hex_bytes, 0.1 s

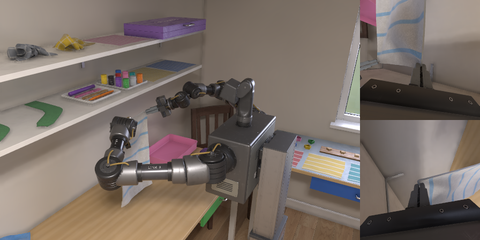R -170 667 1727, -92 38 8, 38 93 -3, 2. L -300 668 1501, -39 37 84, -92 -16 -36, 3. Base. Camera 1152, 1 38 92, 100 -2 0

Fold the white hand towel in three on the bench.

800800800800800800FEE800800800800800800FC5800800800
